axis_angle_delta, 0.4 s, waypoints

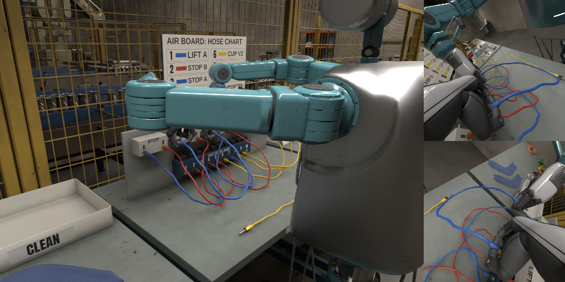R 510 27 233, 4 -41 -91, 12 91 -40, 1, tips 18 35 105, 19 58 107, 7 44 63. L 506 183 235, 2 0 -100, 1 100 0, 1, tips 18 -35 106, 18 -58 107, 6 -45 62. Base. Camera -208 753 541, 68 -67 -30, -70 -71 0

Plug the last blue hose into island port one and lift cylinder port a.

right position: 0.0 0.0 0.0; rotation: 0.05 -0.05 -1.00 0.6; gripper: 0.0; thumb: 0.2 1.7 -1.0; index: 0.2 -1.6 -1.0; middle: 0.0 0.0 0.0
left position: 0.0 0.0 0.0; rotation: 0.01 0.06 1.00 0.8; gripper: 0.1; thumb: 0.2 -1.8 -1.1; index: 0.4 1.7 -1.1; middle: 0.0 0.0 0.0
base: 5.4 2.5 -0.1
